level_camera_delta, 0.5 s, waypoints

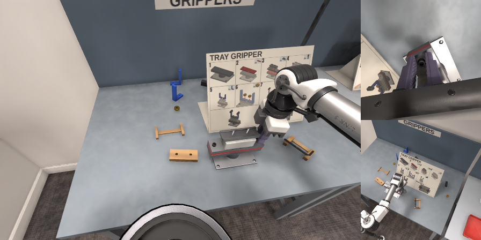R 268 442 328, 0 100 0, -12 0 -99, 17. Base. Camera 527, 0 74 68, 100 0 0

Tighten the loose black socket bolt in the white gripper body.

R500501504500413500483 B500500500
